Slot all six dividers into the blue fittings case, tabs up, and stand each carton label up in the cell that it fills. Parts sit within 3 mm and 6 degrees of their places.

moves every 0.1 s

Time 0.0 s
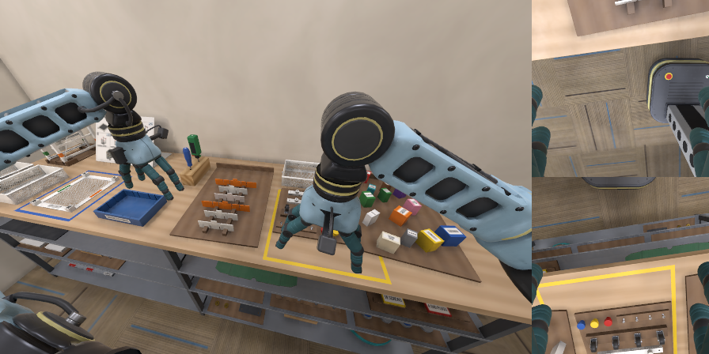C535 R527573298500600500406500533112t519434631i519566631m481566631r481434631e592551273 L430572339500600500594500467112t519566631i519434631m481434631r481566631e390539279 E520535

R501500499 L501499498
R501497499 L500496498
R501490498e499491500 L500489498e501489500
R500480498e499482500 L500480499e501480500
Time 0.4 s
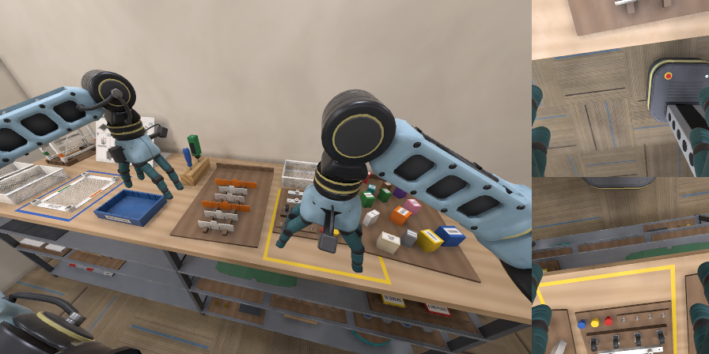C535 R527572298500600500406500533112t519434631i519566631m481566631r481434631e592552273 L430571339500600500594500467112t519566631i519434631m481434631r481566631e390539278 E520535

R500472498e499474500 L501472498e501472500
R500470498e499472501 L501470498e501471501
R501472499e500472500 L501471498e501471501
R501477499e501476500 L501477499e500476501
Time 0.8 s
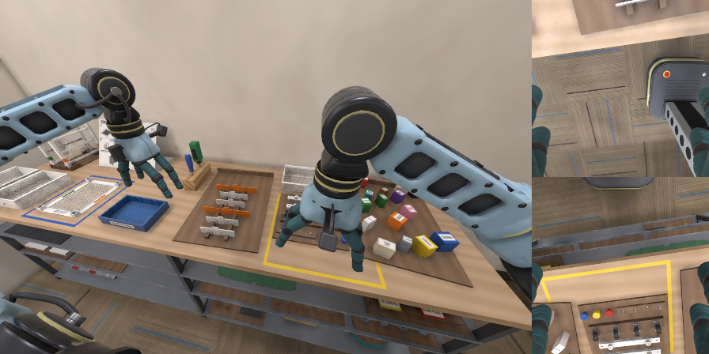C535 R527572298500600500406500533112t519434631i519566631m481566631r481434631e591552273 L430570339500600500594500467112t519566631i519434631m481434631r481566631e390539278 E520535

R501486499e501484500 L501486499e499484501
Le499492500
hold
hold
hold
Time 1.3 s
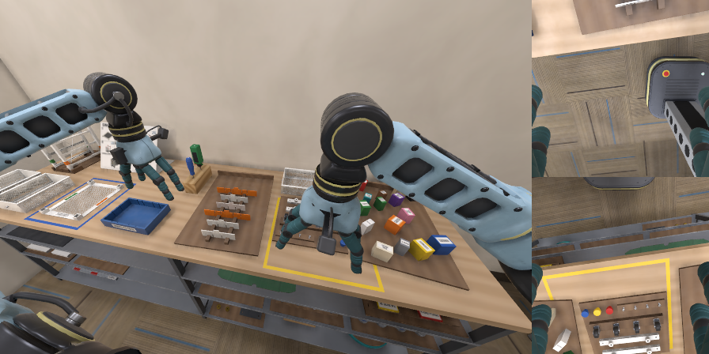C535 R527573298500600500406500533112t519434631i519566631m481566631r481434631e592552273 L431572339500600500594500467112t519566631i519434631m481434631r481566631e390539278 E520535

hold
B500501501
B502505503
B505511507
B507517511
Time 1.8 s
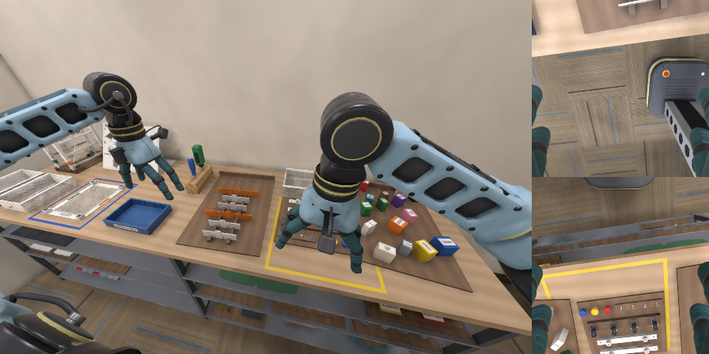C535 R527573298500600500406500533112t519434631i519566631m481566631r481434631e590552274 L430572340500600500594500467112t519566631i519434631m481434631r481566631e389539279 E520535

B509523515
B511529519
B514534522
B516539525
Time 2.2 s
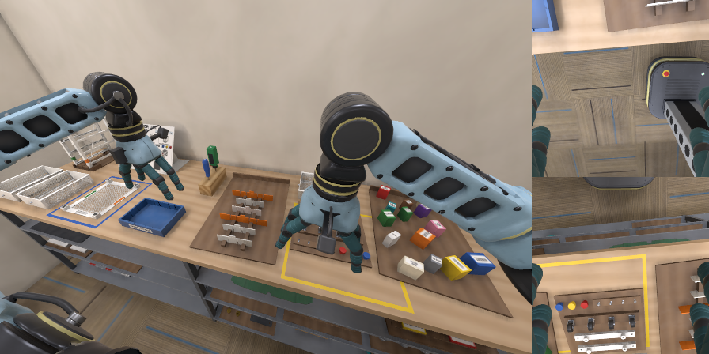C535 R527573298500600500406500533112t519434631i519566631m481566631r481434631e591552274 L430572340500600500594500467112t519566631i519434631m481434631r481566631e389539279 E520535

B517544528
L499500499 B518549531
B520553534
B521556536
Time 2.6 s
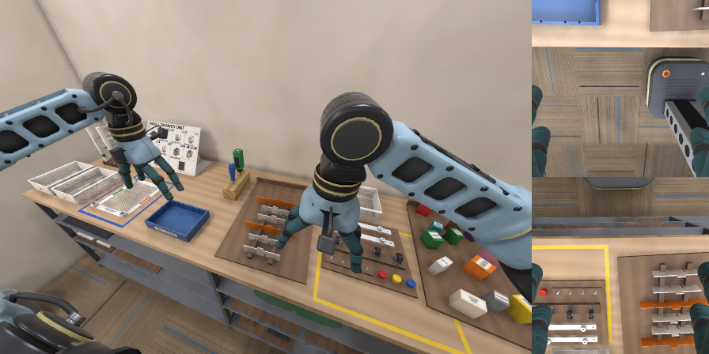C535 R527573298500600500406500533112t519434631i519566631m481566631r481434631e587552277 L430572339500600500594500467112t519566631i519434631m481434631r481566631e386539279 E520535

B522558538
B522561539
B523563541
B524563541
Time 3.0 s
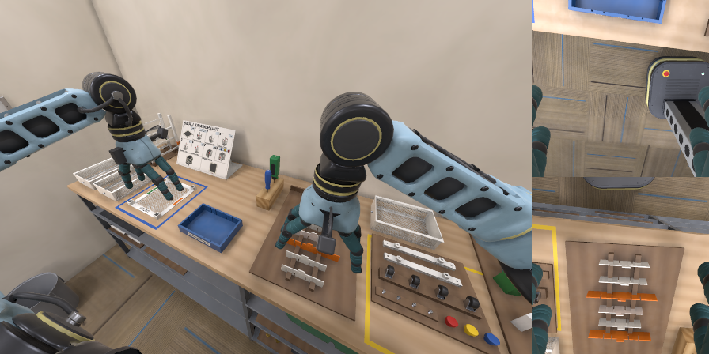C535 R527573298500600500406500533112t519434631i519566631m481566631r481434631e591551273 L430572339500600500594500467112t519566631i519434631m481434631r481566631e389540278 E520535

B524564541
B523564541
B523563541
B523561540
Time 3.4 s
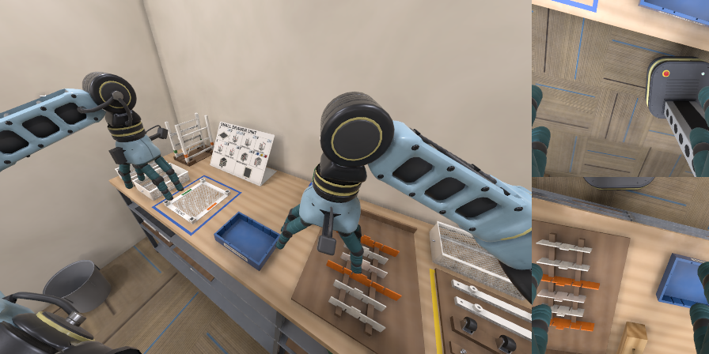C535 R527573297500600500406500533112t519434631i519566631m481566631r481434631e591551273 L430572339500600500594500467112t519566631i519434631m481434631r481566631e390539278 E520535

B523560538
B522557537
B520554535
B519550532
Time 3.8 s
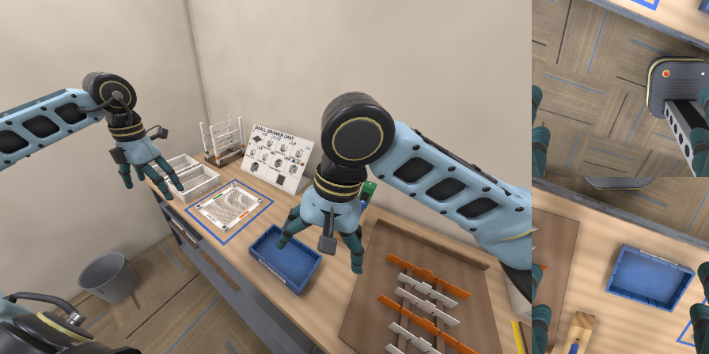C535 R527573297500600500406500533112t519434631i519566631m481566631r481434631e589551276 L431572339500600500594499467112t519566631i519434631m481434631r481566631e387539278 E520535

B517546529
B516541527
B514536524
B512531520
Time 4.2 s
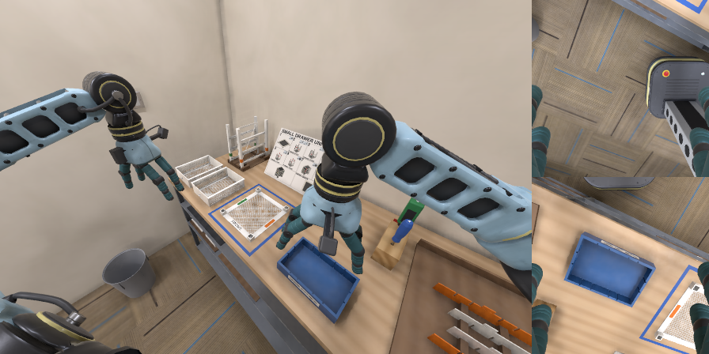C535 R528573297500600500406500533112t519434631i519566631m481566631r481434631e592552273 L431572339501600500594499467112t519566631i519434631m481434631r481566631e390539278 E520535

B510526516
B508520513
B506514509
B503507505
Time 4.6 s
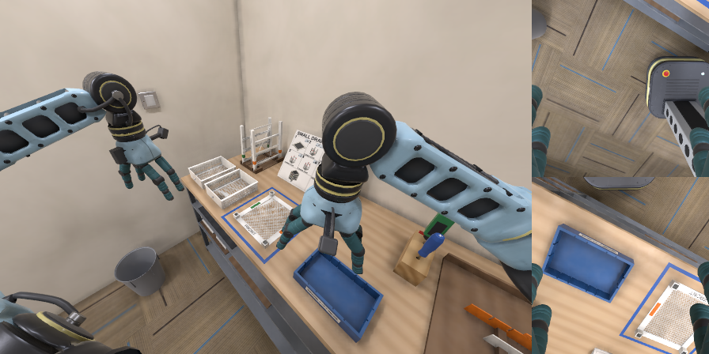C535 R528573297500600500406500533112t519434631i519566631m481566631r481434631e592552273 L431572339501600500594499467112t519566631i519434631m481434631r481566631e390539278 E520535

hold
hold
hold
hold
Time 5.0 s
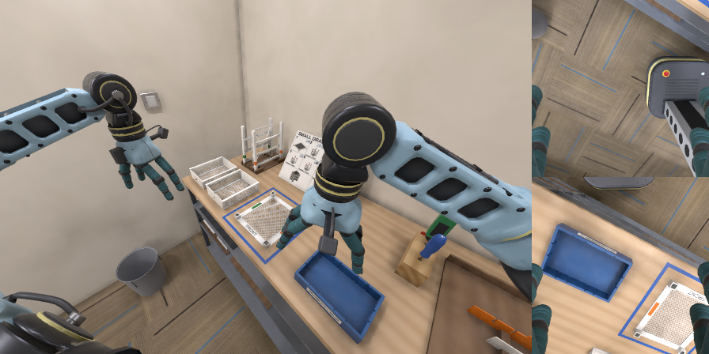C535 R527573298500600500406500533112t519434631i519566631m481566631r481434631e591552273 L431572339500600500594500467112t519566631i519434631m481434631r481566631e389539279 E520535

hold
E494502
E474507
E443516
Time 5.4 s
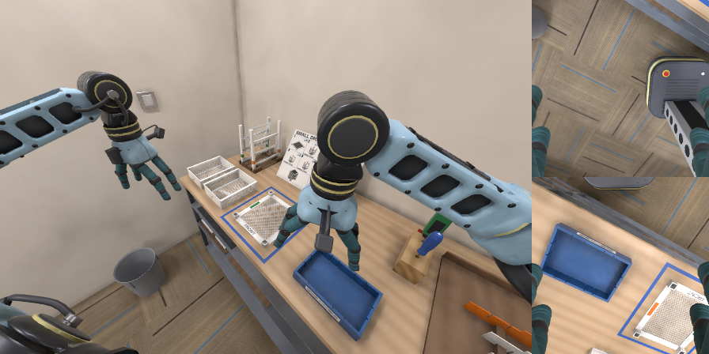C536 R525573298500600500405500530112t519434631i519566631m481566631r481434631e590551276 L427572337500600500595500470112t519566631i519434631m481434631r481566631e388539275 E518536

E409525
E381534
E363539
E358540
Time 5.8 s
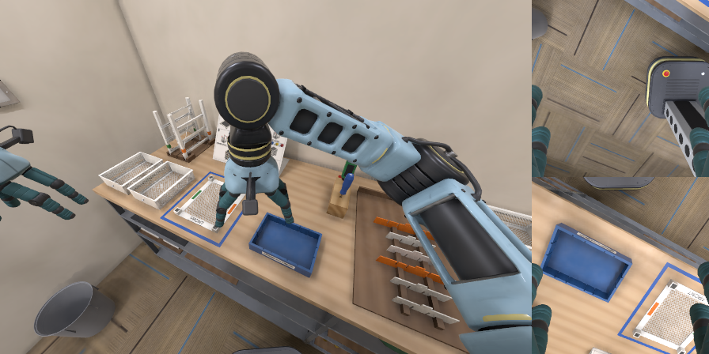C542 R498571302500600500400500494112t519434631i519566631m481566631r481434631e566549305 L392569303500600500600500507112t519566631i519434631m481434631r481566631e379537231 E497542

E366538
E387532
E419523
hold
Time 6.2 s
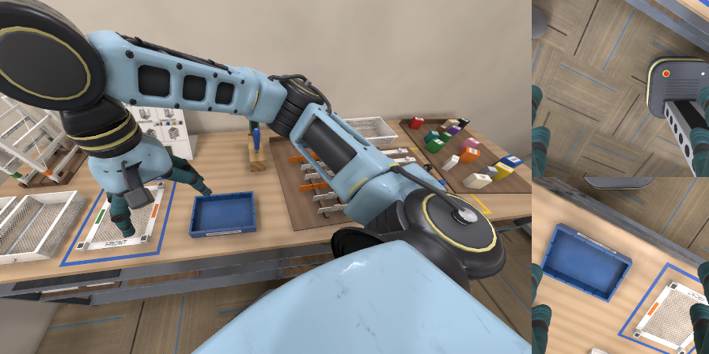C551 R457567288500600500421500439112t519434631i519566631m481566631r481434631e513546329 L370566229500600500579500562112t519566631i519434631m481434631r481566631e399533162 E463552

hold
hold
hold
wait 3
R502500501500501500500
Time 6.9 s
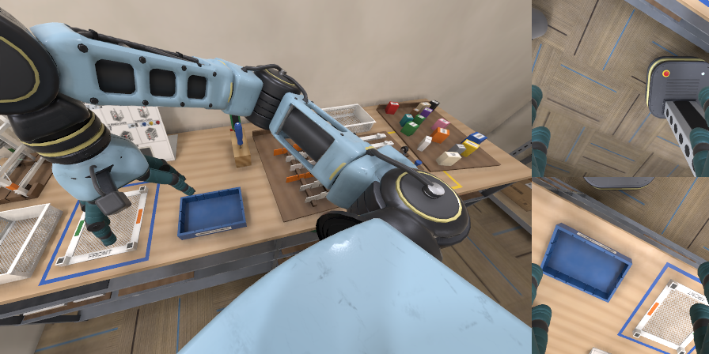C553 R453567285500600500426500433112t519434631i519566631m481566631r481434631e506545330 L370566220500600500574500567112t519566631i519434631m481434631r481566631e404533155 E459553

R499502510499505500500
R495506528497513500500e512502508
R492512555495525500500e526504516 L502499500
R494519586494538499500e540506522
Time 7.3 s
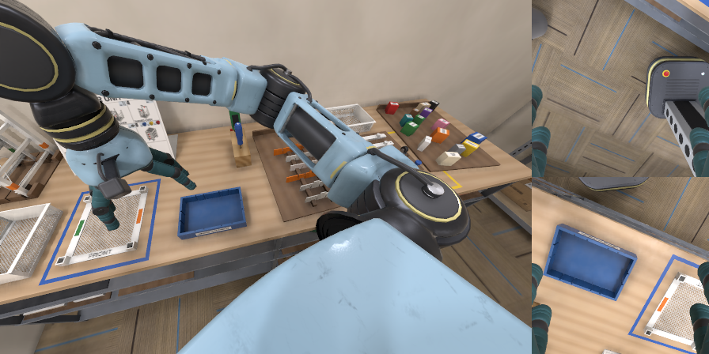C553 R452569293501600497417499444112t519434631i519566631m481566631r481434631e510546333 L371566220500600500574499567112t519566631i519434631m481434631r481566631e404533156 E459553

R504528617494550499500e554507525
R523536644494560499500e566508524
R551544663496567499500e576510521
R585549671499571499500e584509514 Le500498500
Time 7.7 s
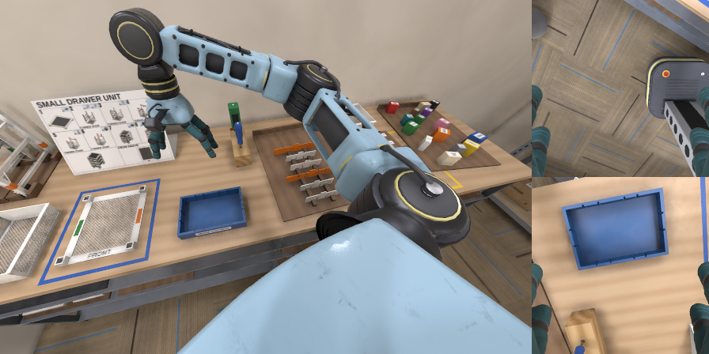C553 R456579337498599489400499505112t519434631i519566631m481566631r481434631e530548341 L371565220500600500574499567112t519566631i519434631m481434631r481566631e405533155 E459553

R619551665502572497500e586508506
R647551646504569496500e585507497
R660545618506563494500e576505490
R657537587506554493500e564503486
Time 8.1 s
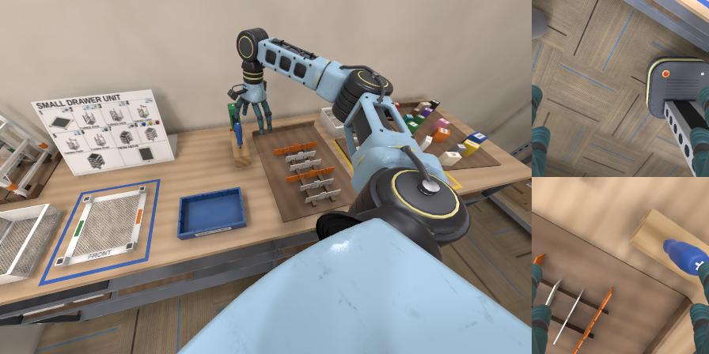C553 R498597388494600493434502576112t519434631i519566631m481566631r481434631e558551341 L370565220500600500574500567112t519566631i519434631m481434631r481566631e404533154 E459553

R635528557506542493500e550502485
R600518533505530494500
R558509515504517496500
R526503505
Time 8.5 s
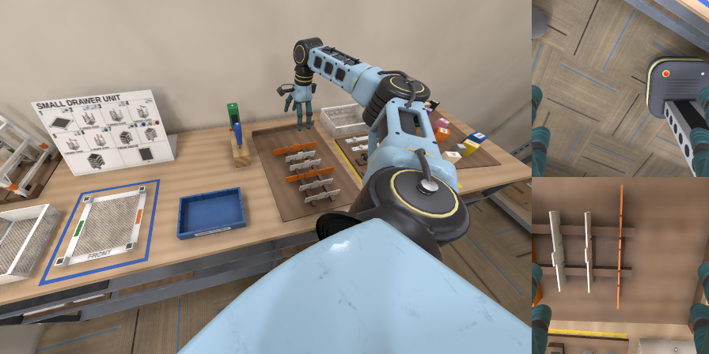C553 R535605404499600499470501595112t519434631i519566631m481566631r481434631e571552337 L370565220500600500574500567112t519566631i519434631m481434631r481566631e403533155 E459553

hold
hold
hold
hold
hold
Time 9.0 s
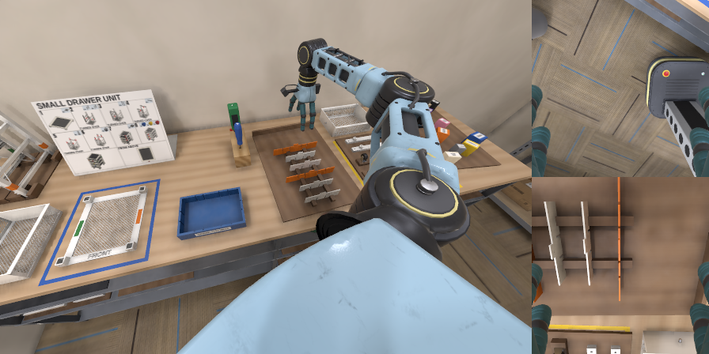C553 R537605405500600500472500596112t519434631i519566631m481566631r481434631e573552336 L370565220500600500574500567112t519566631i519434631m481434631r481566631e404533155 E459553

hold
hold
R501499498
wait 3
R500501499
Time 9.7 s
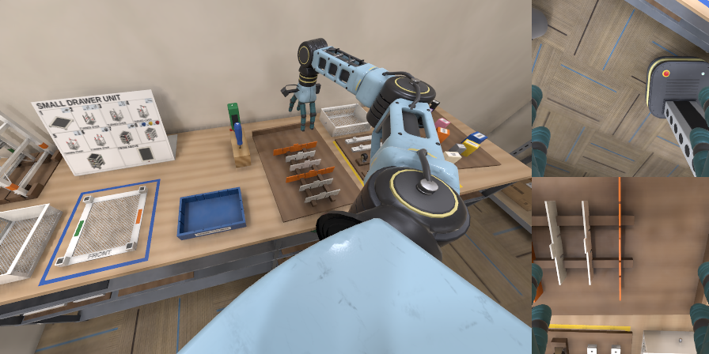C553 R537605404500600500472500596112t519434631i519566631m481566631r481434631e573552336 L370565220500600500574500567112t519566631i519434631m481434631r481566631e404533155 E459553

R500508499
R500518499
R500532499
R500541499500500500500
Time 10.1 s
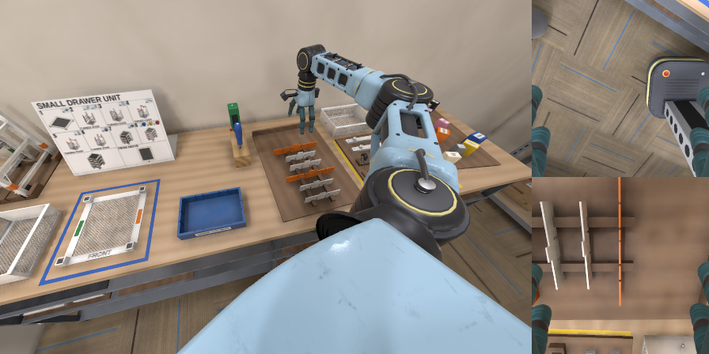C553 R537611404500600500471500596112t519434631i519566631m481566631r481434631e573554336 L370565220500600500574500567112t519566631i519434631m481434631r481566631e404533155 E459553

R500539499
R501530499
R501517499500500500500
hold
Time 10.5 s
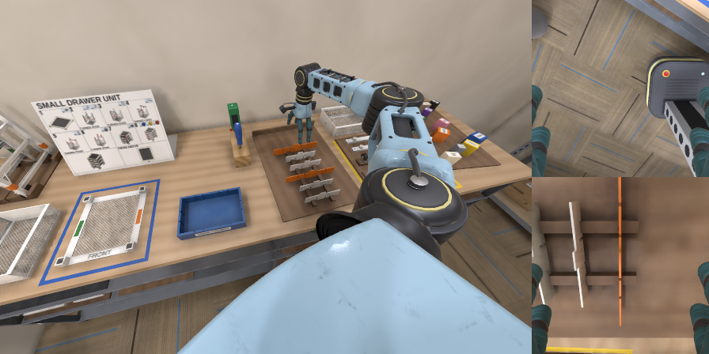C553 R537622404500600500471500596112t519434631i519566631m481566631r481434631e571557336 L370565220500600500574500567112t519566631i519434631m481434631r481566631e404533155 E459553

hold
hold
hold
R500504499t500512500i500488500m500488500r500512500
R500509499
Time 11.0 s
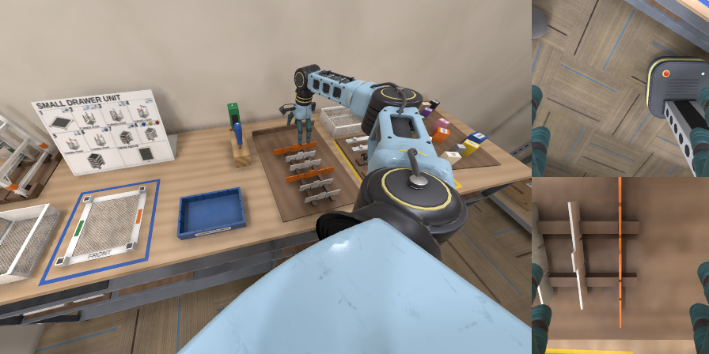C553 R537623404500600500471500596112t519434631i519566631m481566631r481434631e571557337 L370565220500600500574500567112t519566631i519434631m481434631r481566631e404533155 E459553

R500512498t500511500i500489500m500489500r500511500
R500513499t500510499i500490499m500490499r500510499
R500512499t500511500i500489500m500489500r500511500
R501513499t500511500i500489500m500489500r500511500
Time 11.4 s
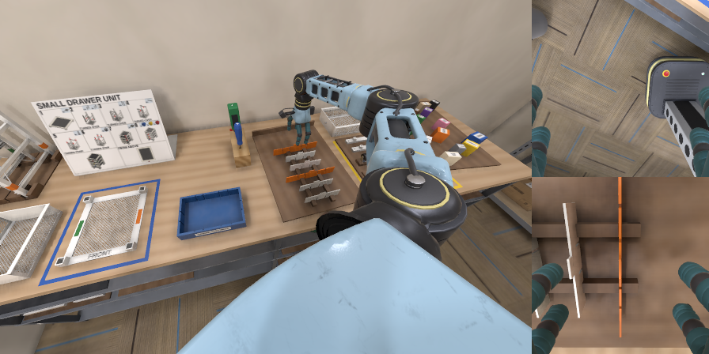C553 R537627404500600499471501596082t519452631i519550631m481550631r481450631e570558337 L370565220500600500574500567112t519566631i519434631m481434631r481566631e404533155 E459553

R501513499t500512500i500489500m500489500r500511500
R501513499t500512500i500489500m500489500r500511500
R500513498t500512500i500489500m500489500r500511500
R500512498t500512500i500489500m500489500r500511500
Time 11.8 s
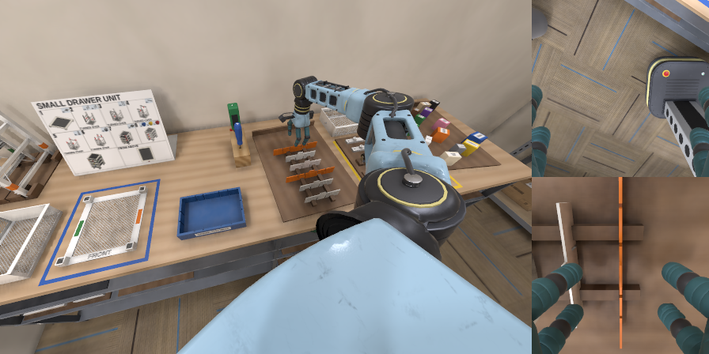C553 R537632404500600499472501596055t519466631i519537631m481537631r481463631e569560337 L370565220500600500574500567112t519566631i519434631m481434631r481566631e404533155 E459553

R500512499t500512500i500488500m500488500r500512500
R501513499500501500500t500512500i500488500m500488500r500512500
R501513499t500513500i500487500m500487500r500513500
R501513499t500506500i500487500m500487500r500513500
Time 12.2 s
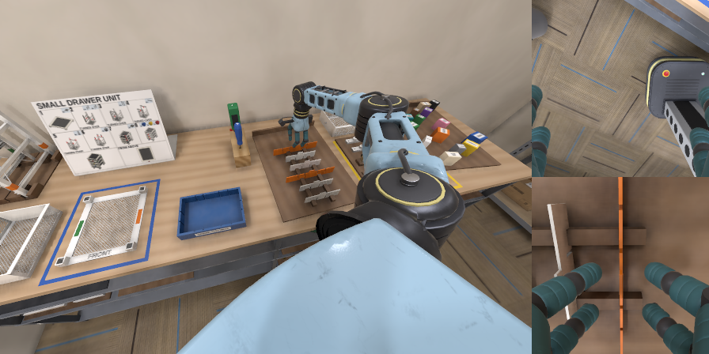C553 R537636404500600499472501596031t519479631i519526632m481526632r481474632e568562337 L370565220500600500574500567112t519566631i519434631m481434631r481566631e404533155 E459553

R500513499t500505500i500494500m500494500r500506500
R500513499i500494500m500494500r500506500
R500512499t500506498i500493497m500493497r500507497
R501511499t500501499i500498499m500498499r500502499
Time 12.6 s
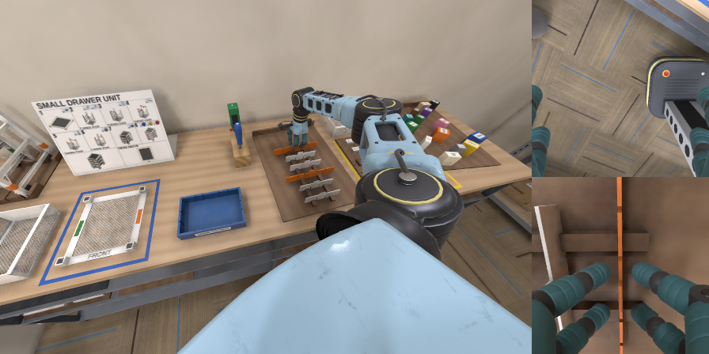C553 R537641404500600499472501596013t519486631i519515631m481515631r481485631e567564337 L370565220500600500574500567112t519566631i519434631m481434631r481566631e404533155 E459553

R501508499i500499500m500499500r500501500
Rt500498501
hold
hold
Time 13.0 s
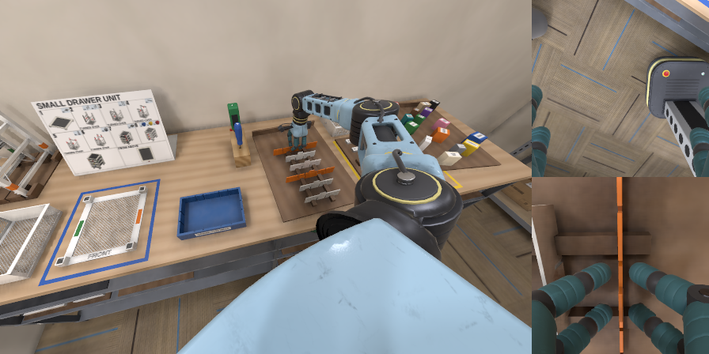C553 R537644404500600499472501596013t519486631i519514631m481514631r481486631e566565337 L370565220500600500574500567112t519566631i519434631m481434631r481566631e404533155 E459553

hold
Rt500505500i500495500m500495500r500505500
hold
Rt500505500i500495500m500495500r500505500
Rt500505500i500495500m500495500r500505500
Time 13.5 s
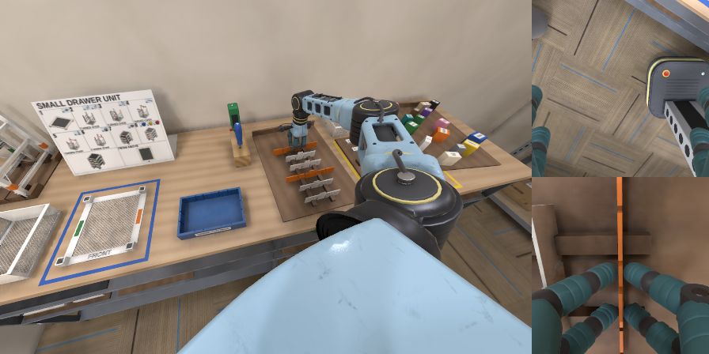C553 R537644404500600499472501596004t519490631i519510631m481510631r481490631e566565337 L370565220500600500574500567112t519566631i519434631m481434631r481566631e404533155 E459553

Rt500505500i500495500m500495500r500505500
Rt500501499i500499499m500499499r500501499
Rt500506497i500489495m500489495r500510495
Rt500513492i500479488m500480488r500520488
Rt500517490i500474484m500474484r500525484
